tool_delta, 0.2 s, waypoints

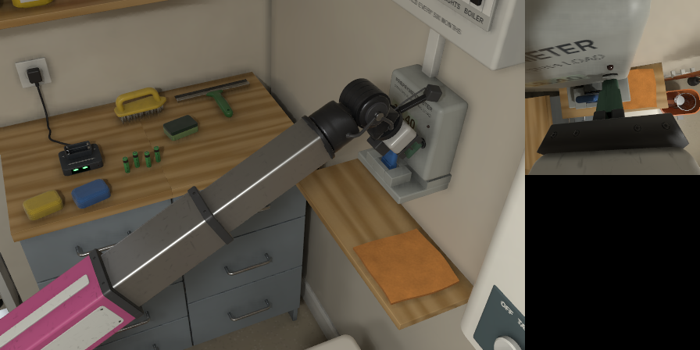R 291 706 907, 62 74 26, 39 0 -92, 0. Camera 1888, 0 65 76, 100 0 0

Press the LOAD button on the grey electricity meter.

R489500490500500500500
